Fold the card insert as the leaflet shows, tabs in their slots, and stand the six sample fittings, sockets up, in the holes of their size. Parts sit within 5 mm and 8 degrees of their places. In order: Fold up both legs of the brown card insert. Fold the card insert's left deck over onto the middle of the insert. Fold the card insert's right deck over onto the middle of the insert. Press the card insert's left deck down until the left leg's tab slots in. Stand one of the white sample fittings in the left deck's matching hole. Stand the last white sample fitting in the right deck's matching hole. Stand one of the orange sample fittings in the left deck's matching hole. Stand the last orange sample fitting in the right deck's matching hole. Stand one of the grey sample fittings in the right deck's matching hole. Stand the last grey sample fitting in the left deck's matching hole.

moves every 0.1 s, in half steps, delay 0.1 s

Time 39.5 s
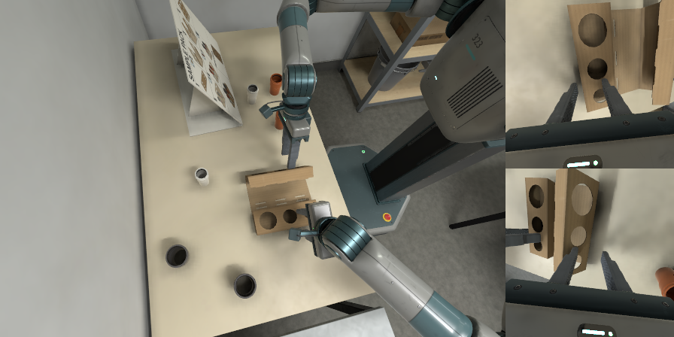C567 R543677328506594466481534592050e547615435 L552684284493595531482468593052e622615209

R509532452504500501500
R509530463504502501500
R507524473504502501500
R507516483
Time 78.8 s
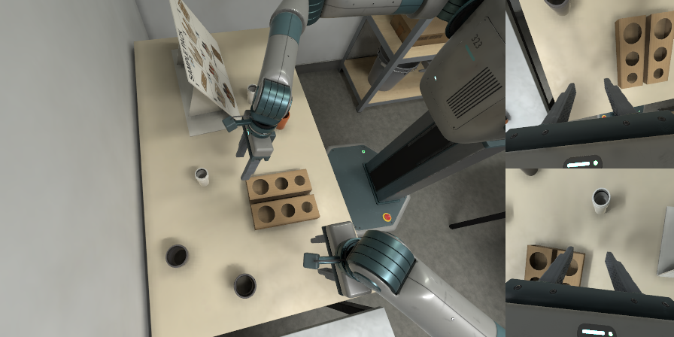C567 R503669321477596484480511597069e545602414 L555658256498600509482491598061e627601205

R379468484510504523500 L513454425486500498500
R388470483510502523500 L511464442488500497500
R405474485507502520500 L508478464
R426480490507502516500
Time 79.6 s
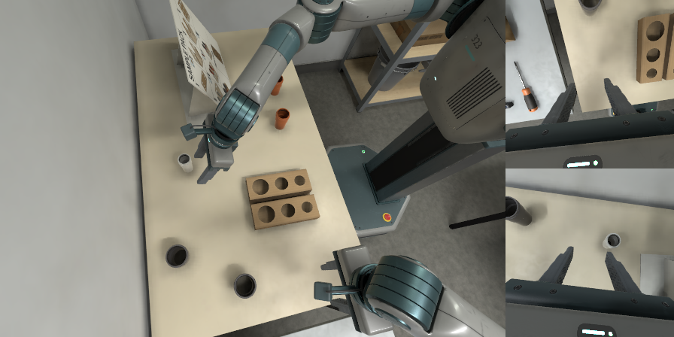C567 R475663316461592493481500598069e549598393 L557650242500600500482500598061e631597204

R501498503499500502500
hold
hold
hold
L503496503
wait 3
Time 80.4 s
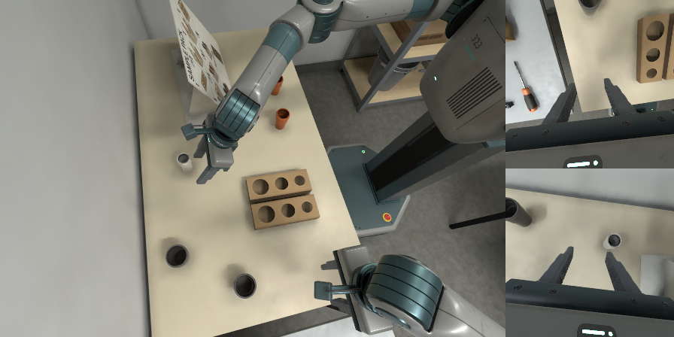C567 R475663316460591493481500598069e549598393 L557650242500600500482500598061e631597204

R482496519
R462496536
R442496552
R435498560
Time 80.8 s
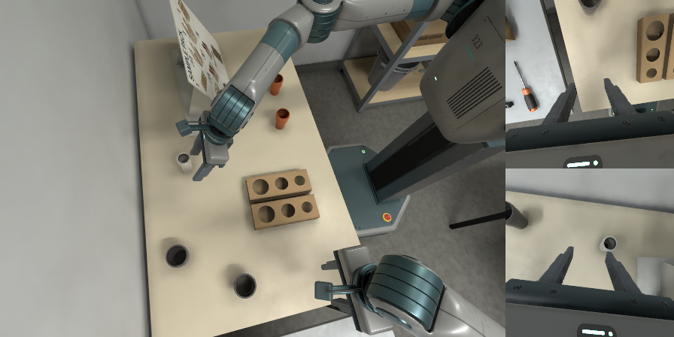C567 R471663319460591493482500598069e549598393 L557650242500600500482500598061e631596204

R439498555
R452498545
R471498529499500502500
hold
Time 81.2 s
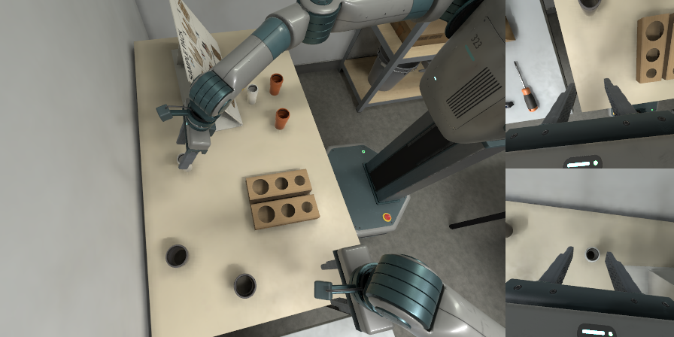C567 R461663327461592493481500598069e549598393 L557650242500600500482500598061e631596204

hold
hold
R503496503
hold
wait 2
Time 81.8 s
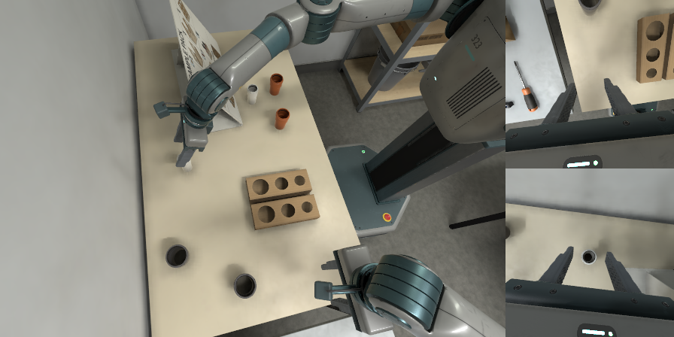C567 R460663328460591492481500598069e549599393 L557650242500600500482500598061e631596204

R505496504
hold
R505496504
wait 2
R503518503
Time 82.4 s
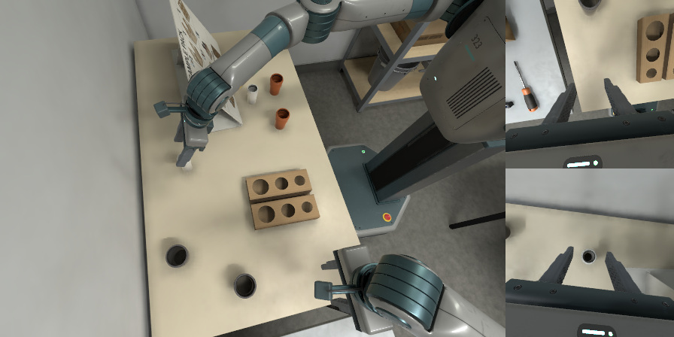C567 R460663329460591492481500598069e549598393 L557650242500600500482500598061e631596204

R501540503
R501560503
R499566502
R501562503
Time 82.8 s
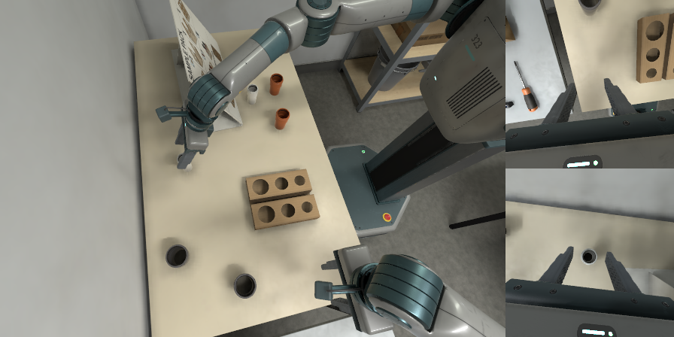C567 R460669328460591492482500598069e549603392 L557650242500600500482500598061e631596204

R503550503
R506530502
hold
hold
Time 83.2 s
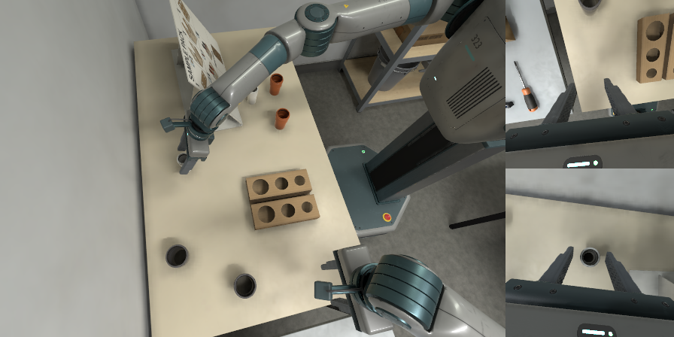C567 R459678328460591493481500598069e550607391 L557650242500600500482500598061e631596204

hold
R503498503500500500460
hold
hold
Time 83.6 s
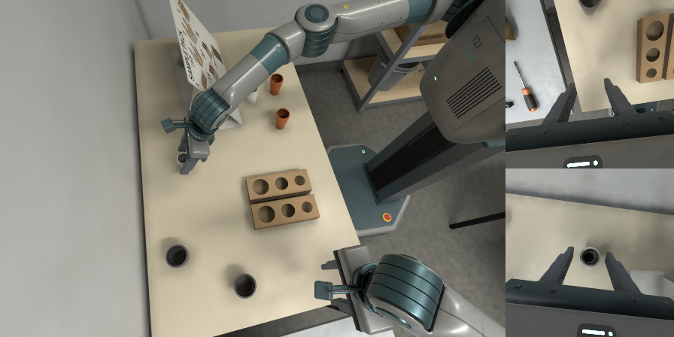C567 R460678329460591493481500598054e550607391 L557650242500600500482500598061e631596204

hold
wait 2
R515474500498500499490
R531452493
R564442481
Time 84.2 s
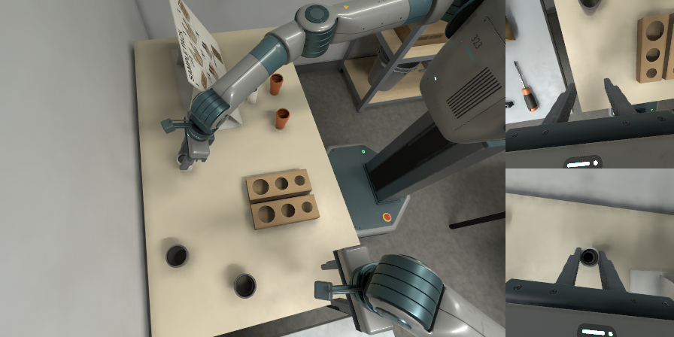C567 R460678328460591492482500598036e550607391 L557650242500600500482500598061e631596204

R597452468
R622464461
R631470458
R634474457501500498500
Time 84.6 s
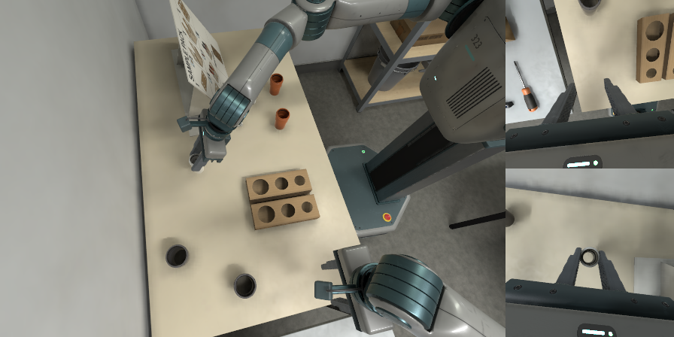C567 R473669323459591492482501598036e547601400 L557650242500600500482500598061e631596204

R635474455
R634476457
R634478457
R636480458e505492476
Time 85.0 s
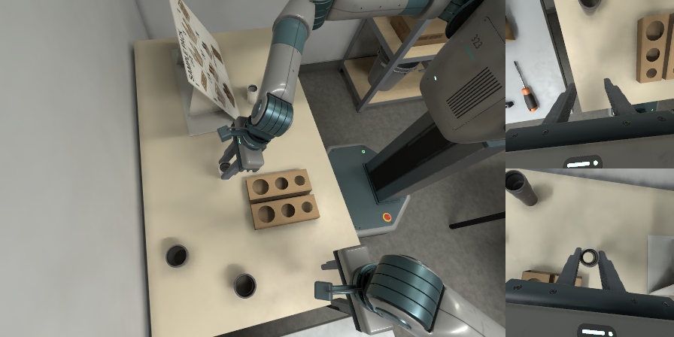C567 R498665315459591492481500598036e547595402 L557650242500600500482500598061e631597204

R638484458
R638488457
R638492452
R636496451
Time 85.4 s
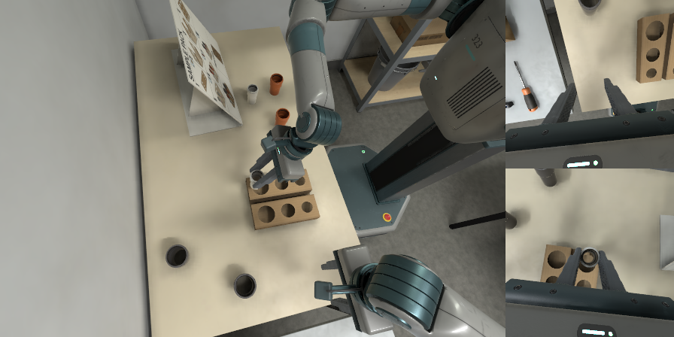C567 R518662308459591492481500598036e548594399 L557650242501600500482500598061e631596204

R634498451
R631496454
R623494457
R604494467
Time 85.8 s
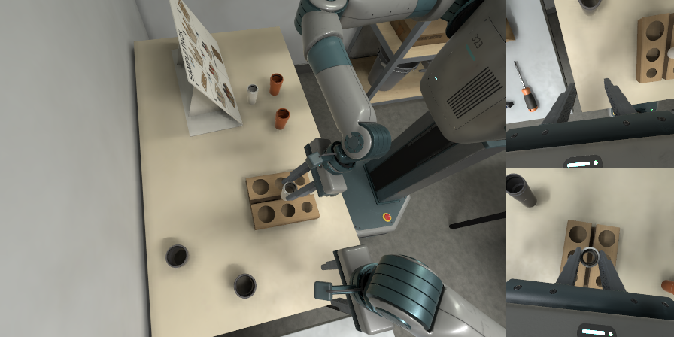C567 R540662300460591492482500598036e551593388 L557650242501600500482500598061e631596204

R581494475
R551496486
hold
hold
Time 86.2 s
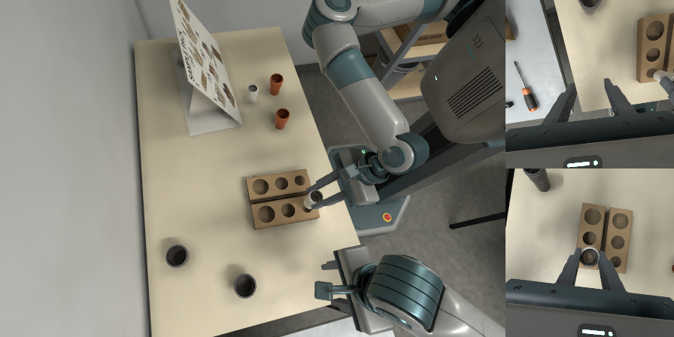C567 R555661295460591492481500598036e554592380 L557650242500600500482500598061e631596204

hold
R502498501
hold
R500508500
R497526501
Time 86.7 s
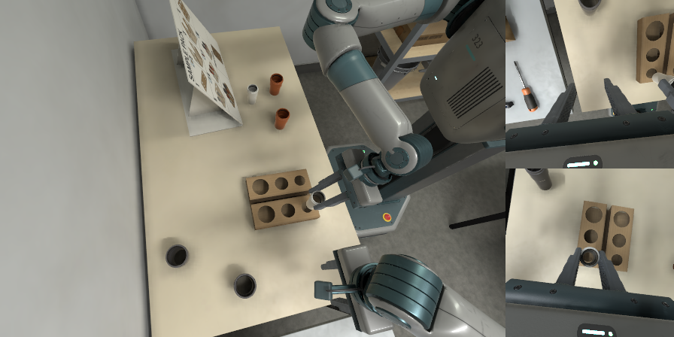C567 R556661294460591492482500598036e554593379 L557650242500600500482500598061e631596204

R495540502
R495544502
R497544503
R499546504e500538500 Le497500501
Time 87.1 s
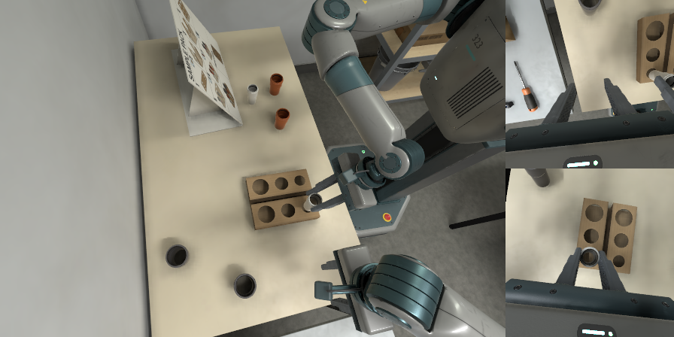C567 R555667294460591492482500598036e554596379 L557650242500600500482500598061e631596204

R500546504e500540500
R500546504 Le497496501
R501534503
R501518503
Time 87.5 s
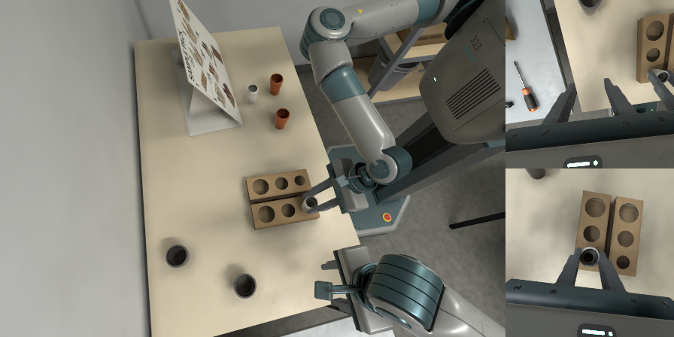C567 R554676294460591492482500598036e554602379 L557650242501600500482500598061e631596204

hold
hold
hold
R502500501500500500518
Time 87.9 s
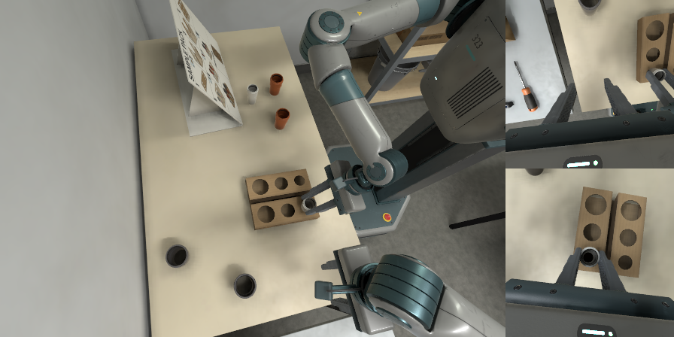C567 R554678294460591492481500598036e554602379 L557650242500600500482500598061e631596204

R501496503500500500532
R501474509501500496500
R497450523501500492500
R483446558502500490500
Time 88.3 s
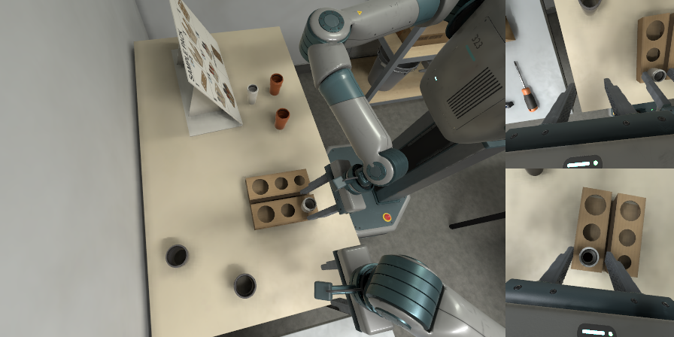C567 R554676295461592493482500598068e554602379 L557650242500600500482500598061e631596204

R469458593501500487500e466482594
R457474618502500486500e461492622
R451484631502500486500e466498633
R449486632503500486500e473500636
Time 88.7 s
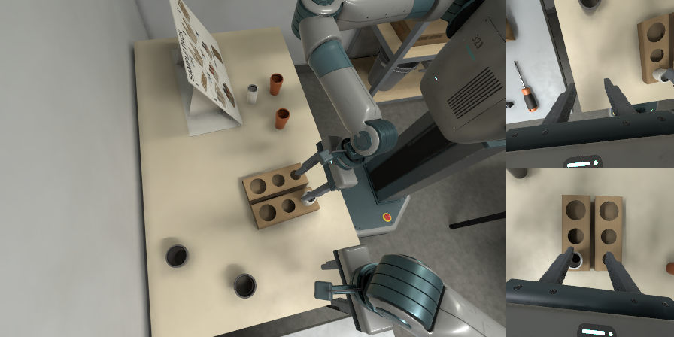C567 R548669313469595493481501598068e547598399 L557650242500600500482500598061e631596204

R449488631503500486500
R452490629503500486500
R454492630503500486500
R456492631503500486500
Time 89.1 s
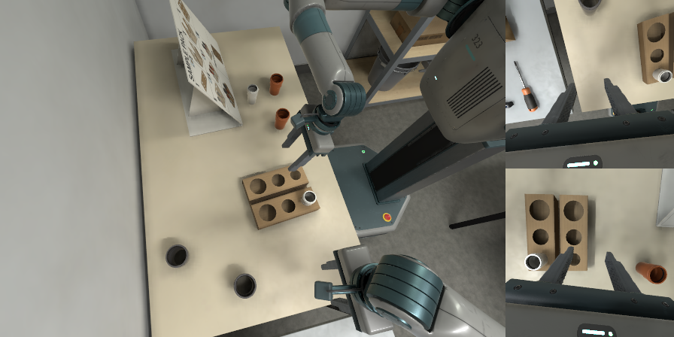C567 R539668334476597495481501598068e545597422 L557650242500600500481500598061e631596204

R456490629503500486500
R454492630503500486500
R451492631503500486500
R449492632503500486500
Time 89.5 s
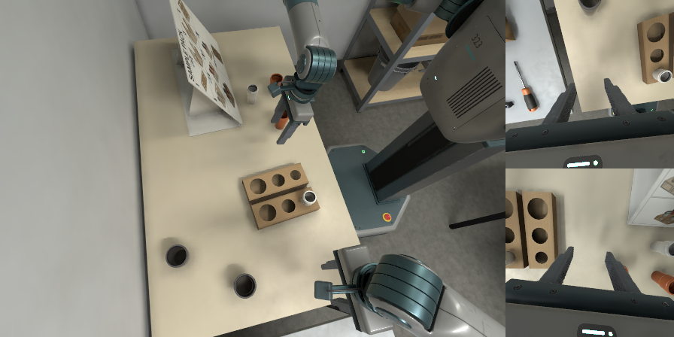C567 R532666353483598496481501598068e546597438 L557650242500600500482500598061e631596204

R449492631503500486500
R451492631503500486500
R454490630503500486500
R455490628505500487500
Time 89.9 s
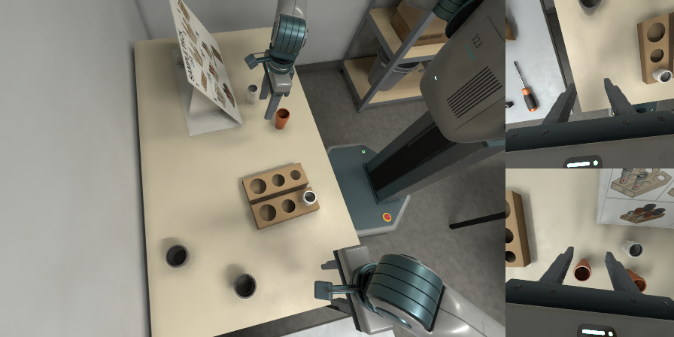C567 R523665375491600497481501598068e551597457 L557650242500600500482500598061e632596204

R456490620504502489500
R461490603504502491500
R470490580501500492500e518490535
R483492552502500494500e510494519
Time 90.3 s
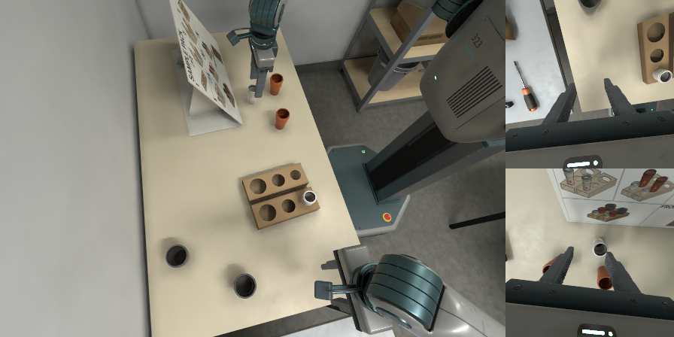C567 R516664394498600499481501598068e556597469 L557650242500600500482500598061e632596204

Re501496503
hold
R501500503
hold
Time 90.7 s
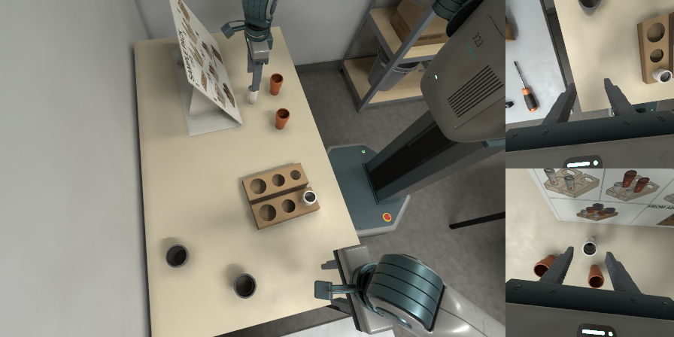C567 R514663399500600500481500598068e557595472 L557650242500600500482500598061e632595204

hold
hold
hold
R500500500
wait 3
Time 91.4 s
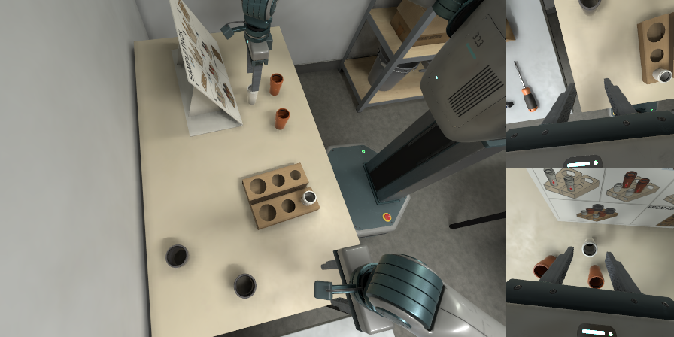C567 R514664399500600500481500598068e557596472 L557650242500600500482500598061e632595204

hold
R506516502
R507536503
R507558503
R506566502
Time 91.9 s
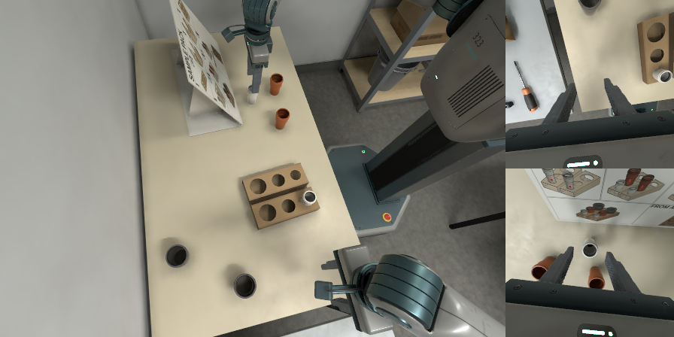C567 R514667399500600500481500598068e557597472 L557650242500600500482500598061e632595204

R502560501
R502548501
R500528500
R502514501
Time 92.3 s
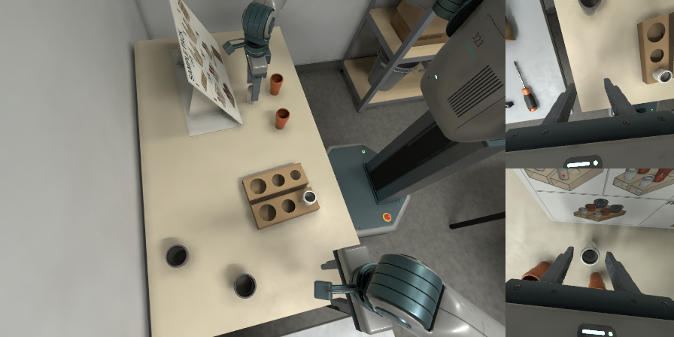C567 R514677399500600500481500598068e557602472 L557650242500600500482500598061e632595204

hold
hold
R502498501499500502461
hold
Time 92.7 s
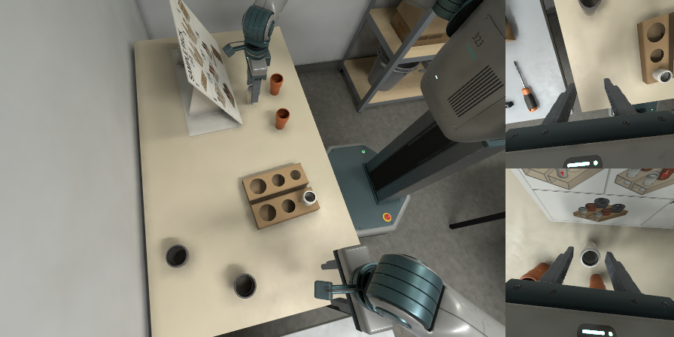C567 R514678399500600500481500598059e557603472 L557650242500600500482500598061e632595204

hold
hold
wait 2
R503474493500500500490
R505452478
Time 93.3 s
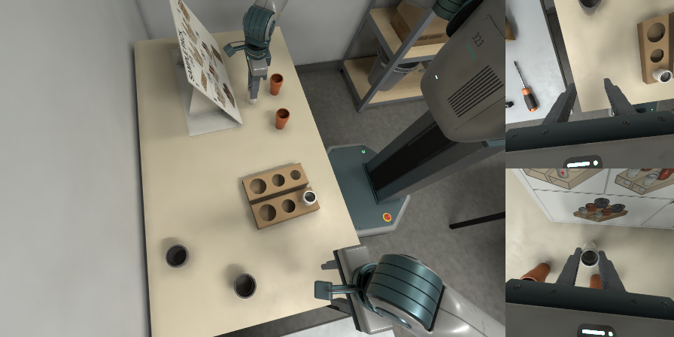C567 R514678398500600500481500598036e558603472 L557650242500600500482500598061e632595204

R505444446
R507452414
R509462387e458478406
R511468377
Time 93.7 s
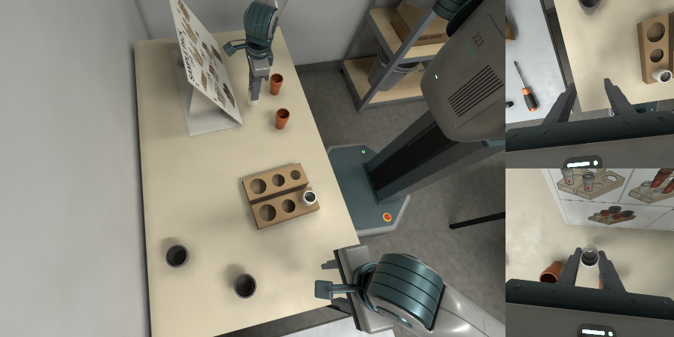C567 R515670389500600500481500598036e555600466 L557650242500600500482500598061e632595204

R513470372
R513468372
R521470373
R529474376
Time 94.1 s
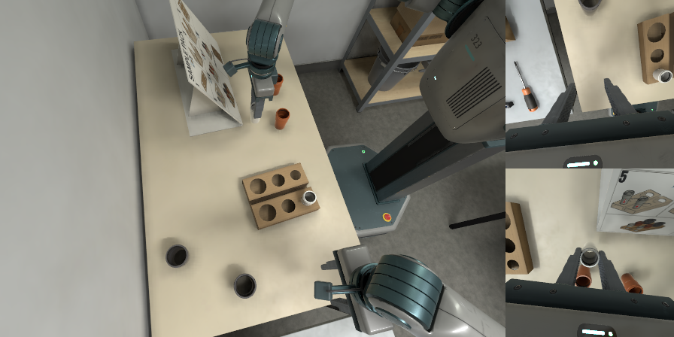C567 R517665367500600500481500598036e548597448 L557650242500600500482500598061e631596204

R544478380
R558482383
R573488389
R583494396
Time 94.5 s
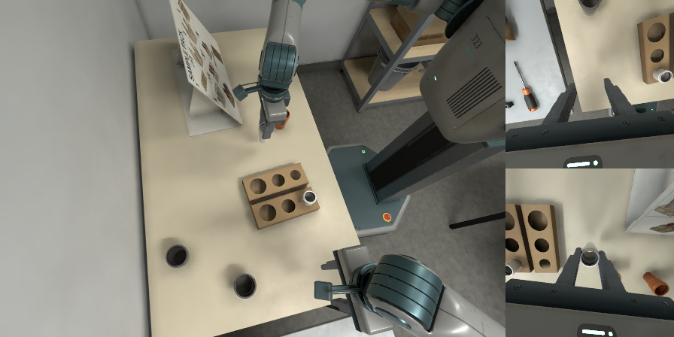C567 R526662344500600500481499598036e545594427 L557650242500600500482500598061e631596204

R592498401
R596498407
R594500411
R588500417
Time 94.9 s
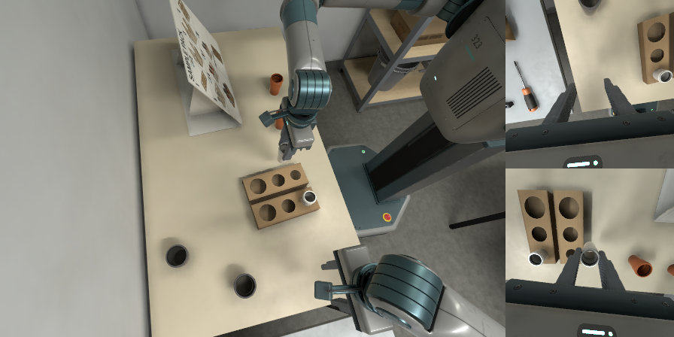C567 R539662329499600500481499598036e545594416 L557650242500600500482500598061e631596204

R573500430e510500428
R558500448e509494445
R535498471498500499500e506498464
R518498488
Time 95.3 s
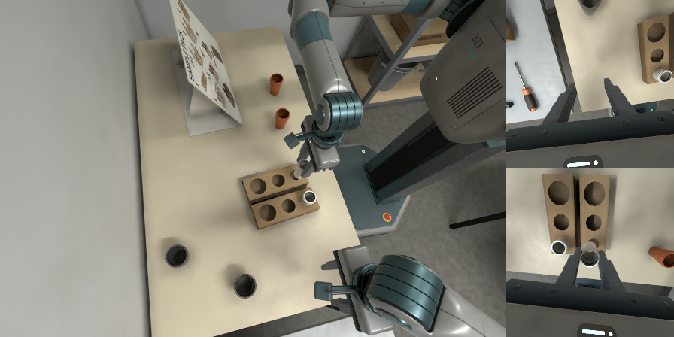C567 R551662317499600500481500598036e547594403 L557650242500600500482500598061e631595204

hold
hold
hold
hold
R494512515
